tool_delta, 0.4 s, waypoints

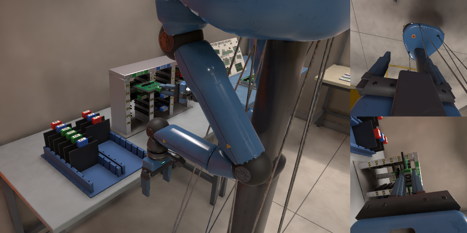R -36 499 1261, -94 3 34, -2 -100 2, 20. L -31 667 775, 0 100 0, 65 0 76, 94. Base. Camera 792, 2 45 89, 100 -5 0

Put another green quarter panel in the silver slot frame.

R488496502495498498480 L499500500499500500500 B500500500
